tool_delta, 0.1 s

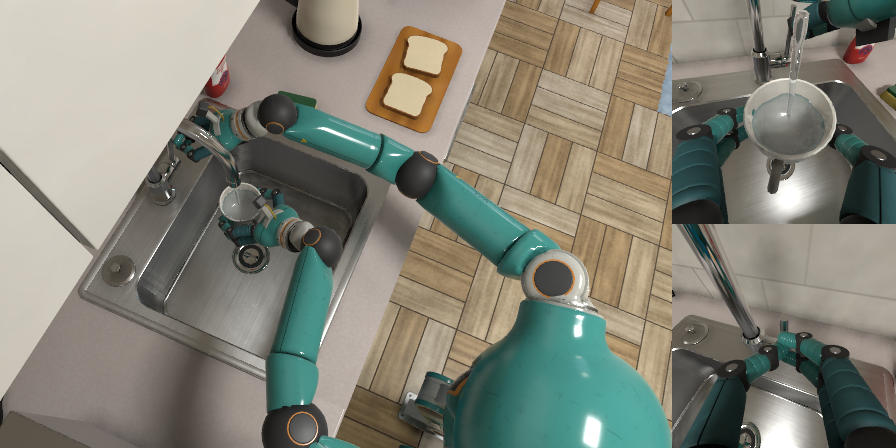R -238 971 578, -83 56 3, 4 0 100, 0, tips 0 -3 144, 12 1 144, -12 2 146. L -112 992 445, -65 55 53, 64 1 77, 74, tips 0 51 145, 12 -40 147, -12 -41 147. Camera 1102, 7 92 39, 100 -8 0

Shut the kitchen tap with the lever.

R508506514500500500500t500513493i500493497m500490495 L500500500500500500485t500480499i500516498m500516498
